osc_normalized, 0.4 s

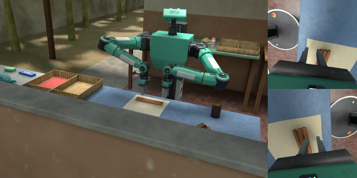R 453 -86 50, 0 1 -100, -100 0 0, 28. L 437 94 61, 0 0 -100, 100 0 0, 28. Base. Camera 2157 549 903, -84 -35 -41, -40 92 2

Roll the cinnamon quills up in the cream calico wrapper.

[-0.116, -0.149, -0.010, 0.000, 0.000, 0.000, 0.49, -0.021, -0.146, -0.075, 0.000, 0.000, 0.000, 0.49, 0.000, 0.000, 0.000]
